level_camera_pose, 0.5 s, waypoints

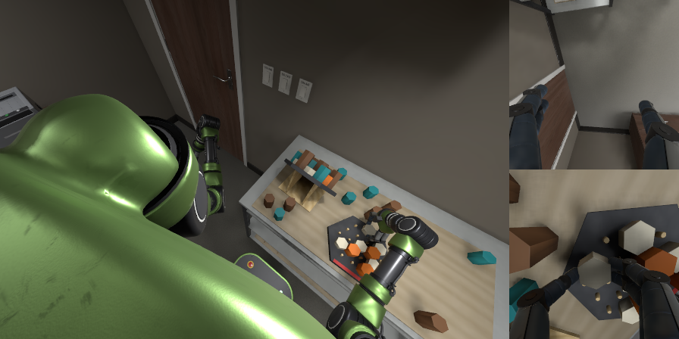R 503 776 190, 0 100 -3, -15 -3 -99, 38, tips 0 -27 144, 12 28 146, -12 28 146. L -265 762 594, -6 97 23, -75 11 -66, 126, tips 0 75 145, 12 -74 147, -12 -74 147. Base. Camera 849, 0 84 54, 100 0 0
R626694297500600497485497401038t500500500i500500500m500500500 L434691398494597523425511434126t500500500i500500500m500500500 B500500500

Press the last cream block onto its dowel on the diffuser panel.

R626700297500600497485497401023t500526489i500477493m500476493 L434690398494597523425511434126
